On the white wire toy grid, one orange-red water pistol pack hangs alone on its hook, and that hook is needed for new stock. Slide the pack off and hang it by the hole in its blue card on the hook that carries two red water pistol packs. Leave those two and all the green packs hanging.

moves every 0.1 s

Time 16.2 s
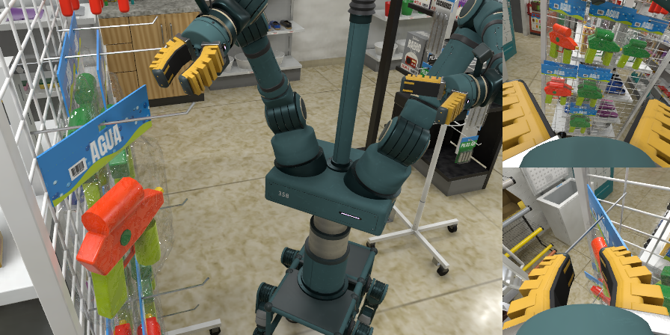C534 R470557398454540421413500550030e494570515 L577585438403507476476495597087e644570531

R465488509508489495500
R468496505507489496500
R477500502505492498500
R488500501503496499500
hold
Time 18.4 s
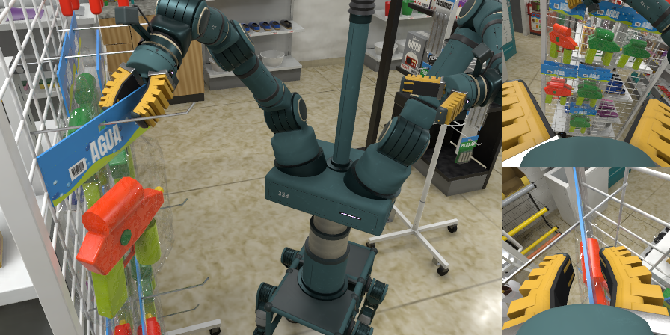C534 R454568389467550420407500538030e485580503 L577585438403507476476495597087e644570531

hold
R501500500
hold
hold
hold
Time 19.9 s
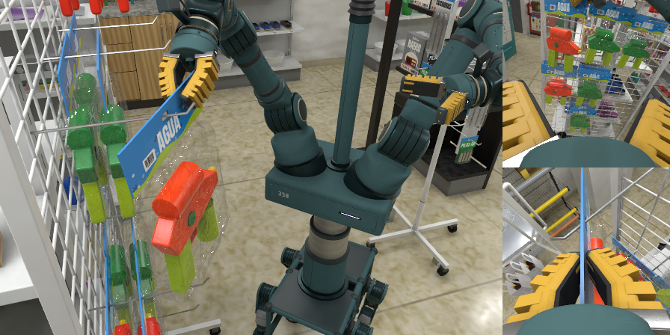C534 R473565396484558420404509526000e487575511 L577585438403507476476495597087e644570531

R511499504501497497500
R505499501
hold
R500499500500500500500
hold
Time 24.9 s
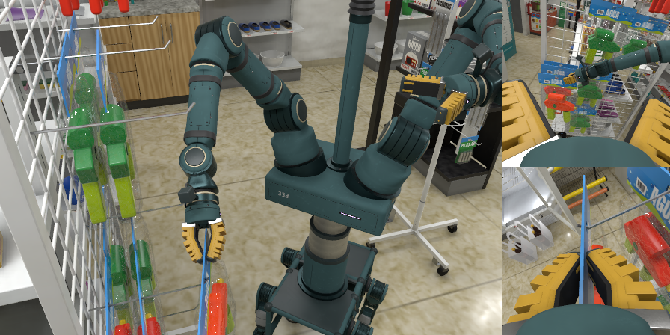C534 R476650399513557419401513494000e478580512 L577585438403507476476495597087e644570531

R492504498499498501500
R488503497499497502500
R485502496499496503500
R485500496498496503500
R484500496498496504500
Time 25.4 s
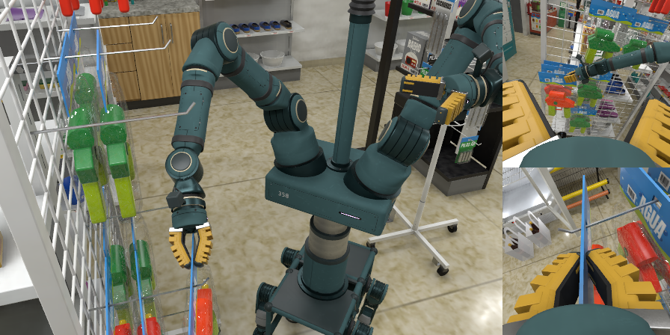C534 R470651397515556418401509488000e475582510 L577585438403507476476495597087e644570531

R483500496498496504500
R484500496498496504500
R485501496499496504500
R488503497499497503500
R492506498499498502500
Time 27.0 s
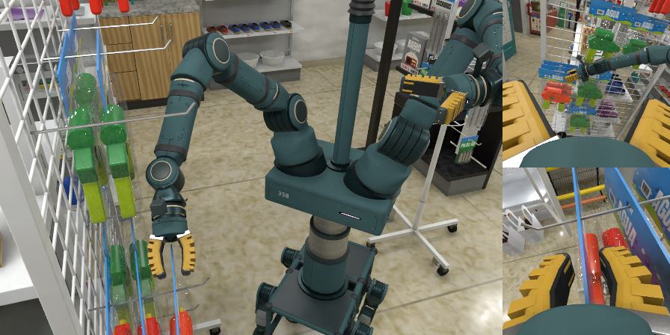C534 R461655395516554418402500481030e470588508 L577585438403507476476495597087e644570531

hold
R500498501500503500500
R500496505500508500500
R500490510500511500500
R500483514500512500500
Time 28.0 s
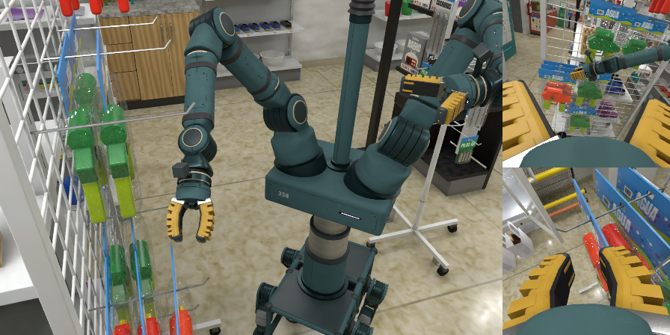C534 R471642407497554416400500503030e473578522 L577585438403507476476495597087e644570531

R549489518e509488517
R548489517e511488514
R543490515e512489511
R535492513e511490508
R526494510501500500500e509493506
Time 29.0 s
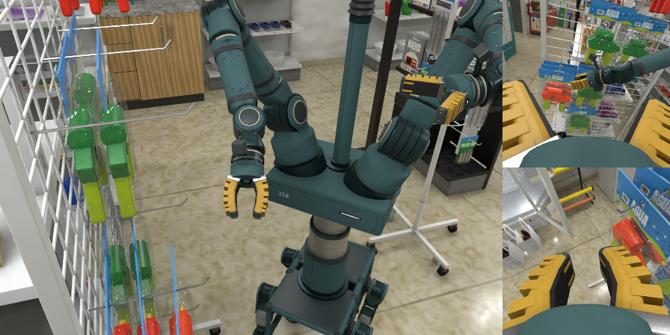C534 R496636416497555416400500503030e480571531 L577585438403507476476495597087e644570531

hold
hold
hold
hold
hold
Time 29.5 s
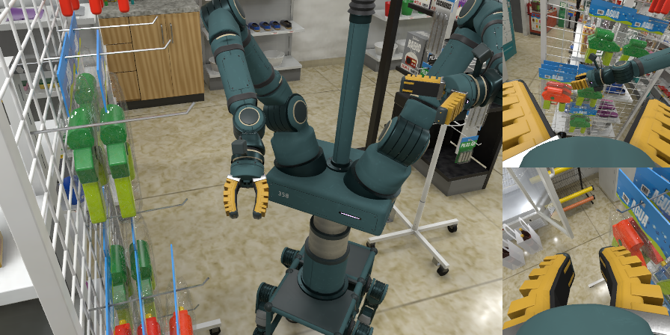C534 R496636416497555416400500503030e480571531 L577585438403507476476495597087e644570531

done
